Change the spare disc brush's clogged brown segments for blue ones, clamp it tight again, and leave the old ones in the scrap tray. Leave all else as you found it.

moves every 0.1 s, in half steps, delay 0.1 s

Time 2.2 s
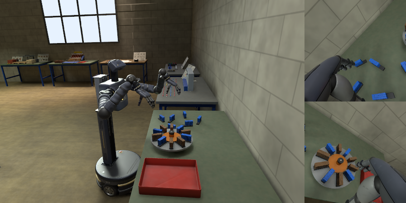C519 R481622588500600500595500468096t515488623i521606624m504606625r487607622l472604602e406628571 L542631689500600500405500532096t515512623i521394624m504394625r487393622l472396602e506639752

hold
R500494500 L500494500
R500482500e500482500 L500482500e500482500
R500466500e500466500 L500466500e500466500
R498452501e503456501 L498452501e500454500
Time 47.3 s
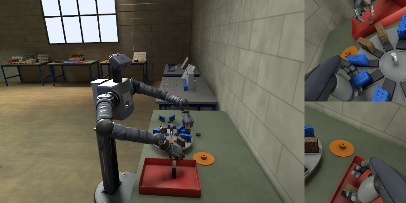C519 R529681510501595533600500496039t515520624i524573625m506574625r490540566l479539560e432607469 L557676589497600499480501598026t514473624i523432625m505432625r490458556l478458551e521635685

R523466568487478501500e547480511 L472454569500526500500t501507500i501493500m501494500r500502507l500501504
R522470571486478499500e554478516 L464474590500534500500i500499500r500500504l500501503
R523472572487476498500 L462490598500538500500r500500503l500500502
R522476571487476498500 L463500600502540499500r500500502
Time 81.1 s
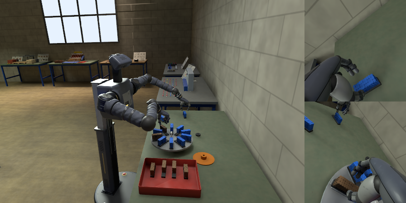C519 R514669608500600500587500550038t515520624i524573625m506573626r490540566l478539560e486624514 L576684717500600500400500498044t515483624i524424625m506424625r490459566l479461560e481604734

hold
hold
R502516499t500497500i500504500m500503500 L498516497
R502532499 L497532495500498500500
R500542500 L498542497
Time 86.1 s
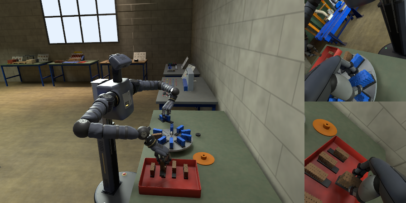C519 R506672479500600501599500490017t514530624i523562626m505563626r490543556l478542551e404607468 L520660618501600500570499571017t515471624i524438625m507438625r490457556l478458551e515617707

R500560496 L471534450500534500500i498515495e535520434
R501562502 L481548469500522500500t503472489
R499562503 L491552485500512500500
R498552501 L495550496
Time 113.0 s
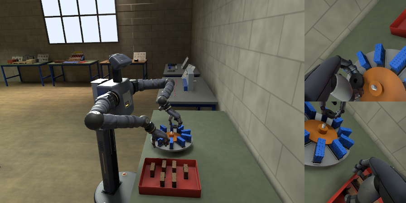C519 R504668521500600500596500529059t515510624i524583625m506583625r490540566l478539559e419596468 L533666585500600500405500532034t514478624i523429625m505428625r490458556l478458551e533602670

R494518490 L483518492500492500500
hold
R501500502500500500500 L499500503
L498498501
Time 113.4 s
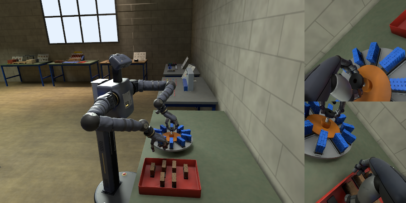C519 R502672517500600500594500533059t515510624i524583625m506583625r490540566l478539559e416597468 L528669582500600500403500524034t512478624i523429625m505428625r490457556l478458551e533606662

L499500498
L501506497t505462485m501520492
R500500500 L502512499
L501516502
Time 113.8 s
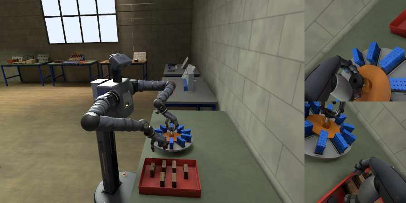C519 R502672517500600500594500533059t515510624i524583625m506583625r490540566l478539559e416597468 L528670582500600500403500524034t512478624i523429625m505428625r490457556l478458551e533606662

L501514502e500504500
L501514502e500502500
L500512500e500504500
L498514501e500508500
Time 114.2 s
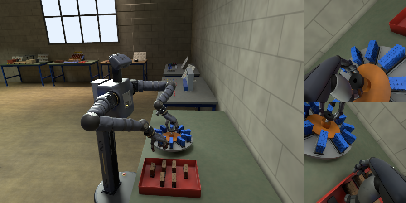C519 R502672518500600500594500533059t515510624i524583625m506583625r490540566l478539559e416597468 L528673582500600500403500524034t512478624i523430625m506428625r490457556l478458551e533607662

L500512500500504500500t506462485e500506504
L500506500500532500500e498494527
L500502500500562500500
L500502500498588501500e491472576
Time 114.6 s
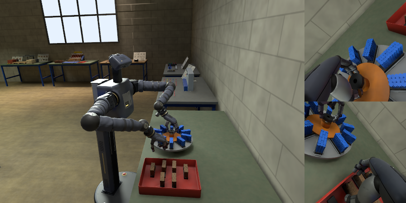C519 R502672517500600500594500533059t515510624i524583625m506583625r490540566l478539559e416597468 L528675582500600501406500533034t513478624i523430625m506428625r490457556l478458551e533607664

L500502500499602503500
L499504498500600500500e488458557
L499504498500590500500e492444526
L499502498498578501500e495430496
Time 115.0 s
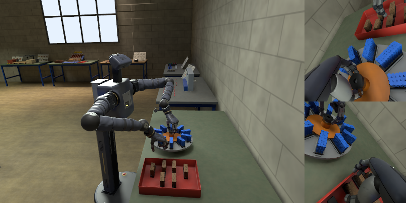C519 R502672518500600500594500533059t515510624i524583625m506583625r490540566l478539559e416598468 L528675582500600501447499585034t513478624i523430625m506429625r490457556l478458551e531600678

L501502497498562501500
L501502497498550501500t506461485m500519494
L501502497500540500500e501484486
L501502497500522500500
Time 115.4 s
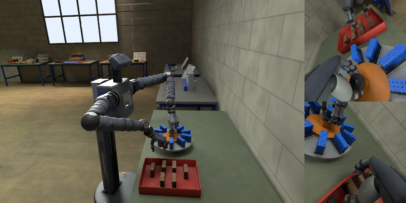C519 R502672518500600500594500533059t515510624i524583625m506583625r490540566l478539559e416597468 L528675582500600500492500600034t514479624i523430625m506429625r490457556l478458551e530587675

L499502498498508501500
hold
L498502497
L499502498497500502500t502473492i499512497m500511496
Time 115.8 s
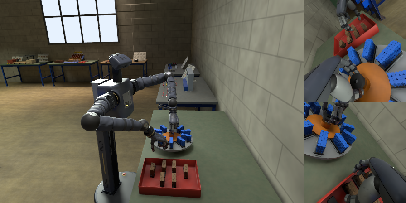C519 R502672518500600500594500533059t515510624i524583625m506583625r490540566l478539559e416597468 L529675582501600500502500600034t516479624i523430625m506430625r490457556l478458551e530588676

L498500501485500502500t500493499i500503499m500503499
L498496501475500501500t500501500i500499500m500499500e492538545
L500492496472500501500t500502500i499498500m500498500e491548550
L507490484472498501500t500502500i500496500m500496500
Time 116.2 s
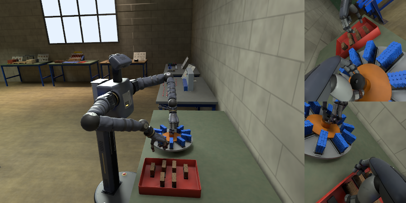C519 R502672517500600500594500533059t515510624i524583625m506583625r490540566l478539559e416597468 L529674582500600491502509600037t515482624i524430625m506429626r490457556l478458551e529591681

L531492467477492500500t500503499i500494500m500494500r500500501l500500501
L545496451481488500500t499505499i500489500m500490500r500503503
L524498443488488500500t499499500i500492501r500502506l501502505e511530472
L495500442496488500500t501495500i500495500r500500504l500501503
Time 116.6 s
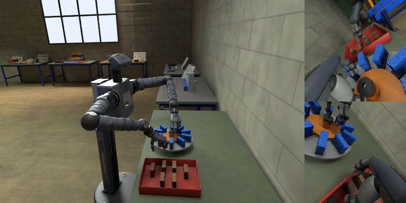C519 R502671518500600500594500533059t515510624i524583625m506583625r490540566l478539559e416597468 L535673575501596473497527596059t513495624i523420625m506420626r490459558l478459552e530600682

L472502454498488501500t504494501r500500503l501503504
L446502481500486500500t507493501r500500502l501502503
L437504515500482500500t510497501l501501503
L458504554500480500500t510504501r500500502
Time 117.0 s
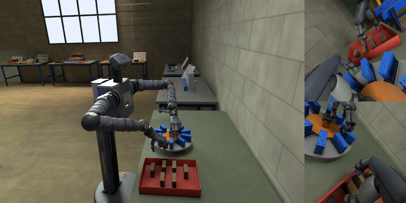C519 R502672517500600500594500533059t515510624i524583625m506583625r490540566l478539559e416597468 L528672567503596473489527596049t511482624i523418625m506418626r490459563l479462557e529614682

R500498504 L498504574498480501500t506507501r500500502
L545504562498482501500t501508500r500500502l500500501
L570502525500482500500t498506500
L573502481502482499500t494504500r500501501
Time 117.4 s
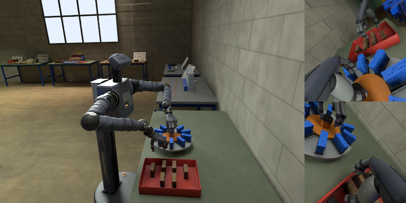C519 R502671518500600500594500533059t515510624i524583625m506583625r490540566l478539559e416597468 L527673579506596472478528593055t525488625i523418625m506418626r490459565l479461559e524617693

R501502494 L549502446502484499500t490497500
L502502431500486500500t493490500e520530436
L461502444500484500500t499488500l500499500
L432500481498484501500t505489501
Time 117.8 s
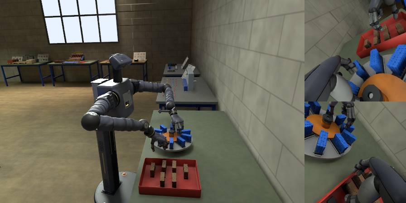C519 R503672518500600500594500533059t515510624i524583625m506583625r490540566l478539559e416597468 L538673572510596475467527590063t509496623i523418625m506418626r490460566l479462559e526619685

L433502525498482501500t511498501
L466502563500482500500t510507502
L513504574500482500500t505512501
R503500505 L559506553500482500500t499513501
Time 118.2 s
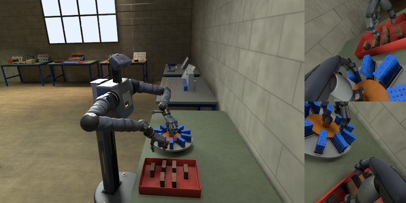C519 R502672517500600500594500533059t515510624i524583625m506583625r490540566l478539559e416597468 L527672574512596475457528586045t520478624i523418625m506418626r490460566l479461559e524626687

L578508516502482499500t493511500e501488509
L568506470502482499500t490502500e518498461
L532504438500484500500t491494500
L484500432499484498500t497491500
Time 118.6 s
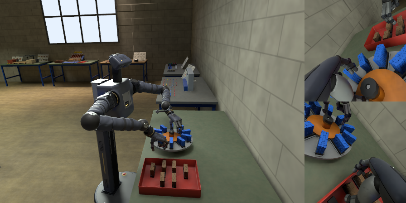C519 R502671518500600500594500533059t515510624i524583625m506583625r490540566l478539559e416597468 L540674577515596478445527579065t513498624i523418625m506418626r490460566l479461559e524626686

R498500497 L448498457499484498500t503491501
L427500500498484501500t510495501
L439506542501482502500t511505502
L482508570501480502500t507514502e482506546
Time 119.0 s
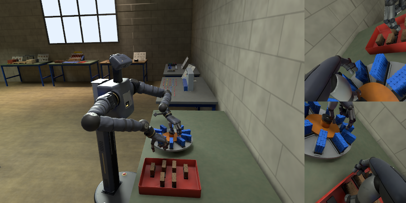C519 R502672517500600500594500533059t515510624i524583625m506583625r490540566l478539559e416597468 L533673570518596478439528574043t511476623i523418625m506418626r490460566l479461559e525631679

L531508573500482500500t500517501e483488553
R505500504 L568508545500482500500t494513500e492486533
L577508502502482499500t493505500e506494491
L553504456502484499500t492497500
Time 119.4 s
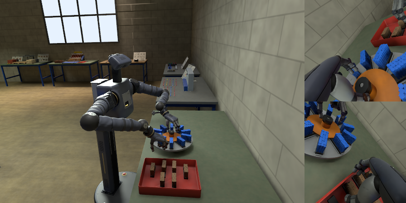C519 R502671518500600500594500533059t515510624i524583625m506583625r490540566l478539559e416597468 L537674583520596481428527564066t520499624i523418625m506418626r490460566l479461559e522631687

R500502496 L509500431500484500500t495493500
L462500439499484498500t500490500
L431500467499484498500t510492501
L424504514498484501500e492526479
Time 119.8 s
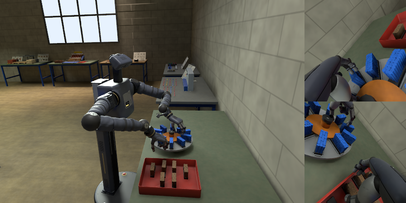C519 R503672518500600500594500533059t515510624i524583625m506583625r490540566l478539559e416597468 L539674573523596484422528556046t503479622i523418625m506418626r490460566l479461559e524636673

L449508555501482502500t512515502e488514519
L499512575501480502500t504519502e487500548
L545508566500482500500t498516501
R505500504 L572504529502482499500t494508500
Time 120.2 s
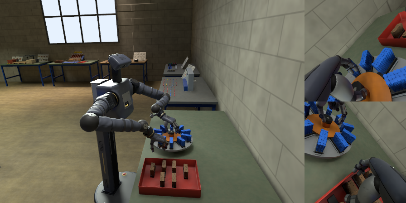C519 R501672517500600500594500533059t515510624i524583625m506583625r490540566l478539559e416597468 L532674582524596486416528546060t525493624i523418625m506418626r490460566l479461559e522637680

L569494483502482499500t493499500
L538470444500484500500t495494500
L498458431500484500500t500491501e522496409
R498500497 L452464445499484498500t509490501e513504410
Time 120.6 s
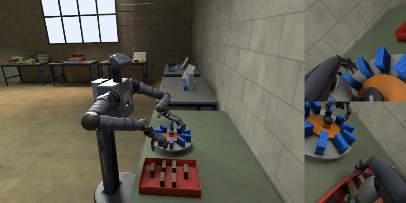C519 R502672518500600500594500533059t515510624i524583625m506583625r490540566l478539559e416597468 L543673581525596490411527537066t506499623i523418625m506418626r490460566l479461559e524636675

L428494486501482502500t509496501e503508440
L438512536502482511500t503497500e496510490
L462526556507486524500t501499500
L484536538511492538500
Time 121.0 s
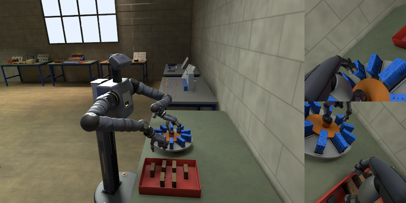C519 R502672517500600500594500533059t515510624i524583625m506583625r490540566l478539559e416597468 L530671579521598494406522526056t516489624i523418625m506418626r490460566l479461559e525638665

L497534511511498540500
L501518497506500525500
L499504498502500508500
hold
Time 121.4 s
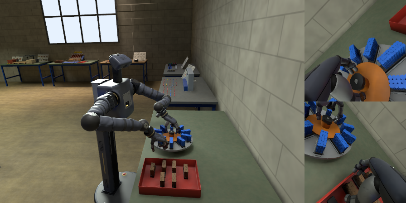C519 R502672517500600500594500533059t515510624i524583625m506583625r490540566l478539559e416597468 L529676582500600500403500524056t516489624i523418625m506418626r490460566l479461559e524639666

hold
hold
Lt499498500i500502501m500503500
Lt499489500i500511501m500511500
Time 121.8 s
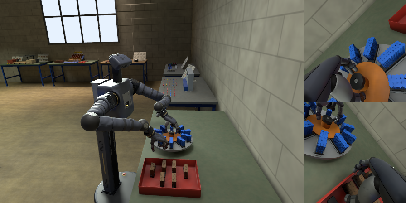C519 R502672518500600500594500533059t515510624i524583625m506583625r490540566l478539559e416597468 L528676582500600500403500524056t516489624i523418625m506418626r490460566l479461559e524639666

Lt500488500i500512500m500512500
L500500500t500489500i500512500m500513500
Lt500490500i500502500m500500499
Lt501490498i499507499m500506498
